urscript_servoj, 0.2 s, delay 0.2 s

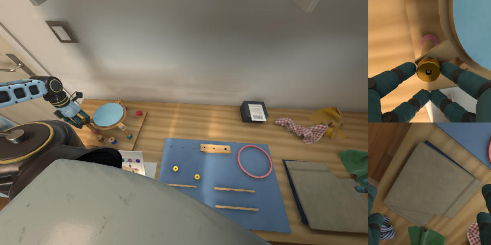R joints 86 94 -88 113 90 -88 -41, 378 -439 283, 0 0 -100, 50 87 0, 112, tips 19 -66 131, 19 66 131, -19 66 131, -19 -66 131. L joints 76 112 -110 88 96 -63 76, 190 641 142, -9 -2 -100, 22 -98 0, 25, tips 19 19 131, 19 -22 131, -19 -6 131, -19 7 131. Torso joints 802. Base. Head 29 57. Camera 113 34 708, 47 26 -84, 48 -88 0
servoj([1.5087, 1.6424, -1.5326, 1.9704, 1.5669, -1.5421, -0.7228]) # right
rq_move(0) # right
set_thumb([0.019, -0.066, 0.131]) # right
set_index([0.019, 0.066, 0.131]) # right
set_middle([-0.019, 0.066, 0.131]) # right
set_ring([-0.019, -0.066, 0.131]) # right
servoj([1.3318, 1.9585, -1.9134, 1.5305, 1.6758, -1.1017, 1.3188]) # left
rq_move(198) # left
set_thumb([0.019, 0.019, 0.131]) # left
set_index([0.019, -0.022, 0.131]) # left
set_middle([-0.019, -0.006, 0.131]) # left
set_ring([-0.019, 0.007, 0.131]) # left
set_torso([0.802])
set_base([0.000, 0.000, 0.0000])
set_head([0.4999, 1.0005])

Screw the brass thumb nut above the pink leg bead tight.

servoj([1.5082, 1.6422, -1.5326, 1.9706, 1.5669, -1.5412, -0.7222]) # right
servoj([1.3076, 1.9569, -1.9035, 1.5345, 1.6291, -1.0601, 0.6961]) # left
rq_move(243) # left
set_thumb([0.019, 0.008, 0.128]) # left
set_index([0.019, -0.006, 0.126]) # left
set_middle([-0.019, 0.007, 0.124]) # left
set_ring([-0.019, -0.007, 0.124]) # left
set_base([0.000, 0.000, 0.0001])
set_head([0.4994, 0.9979])
